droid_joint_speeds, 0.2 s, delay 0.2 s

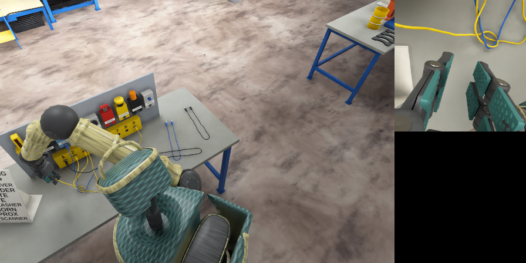R joints 136 -14 4 96 5 -39 88, 779 -76 208, 1 -6 -100, -98 -19 0, 30. Torso joints 705. Base. Camera -204 239 1433, 27 -59 -76, -90 -43 1

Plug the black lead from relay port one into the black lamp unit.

[0.03, -0.02, -0.21, 0.28, 0.41, 0.13, 0.65, 0.73, 0.000, 0.000, 0.000, 0.00]
